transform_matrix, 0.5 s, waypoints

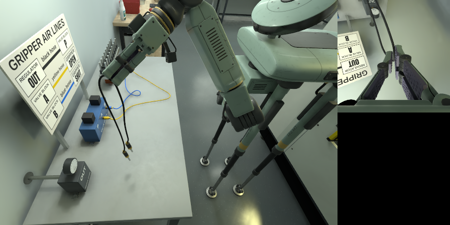R 703 302 1312, 68 43 -60, -23 89 38, 4. Base. Camera 603 646 1536, -7 -70 -71, -100 4 6
matrix: -0.698 -0.228 0.679 0.703 0.125 0.895 0.428 0.302 -0.705 0.384 -0.596 1.312; gripper: 0.004
base: 0.000 0.000 0.000

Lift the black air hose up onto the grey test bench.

matrix: -0.747 -0.246 0.618 0.693 0.087 0.885 0.458 0.345 -0.659 0.396 -0.640 1.247; gripper: 0.000
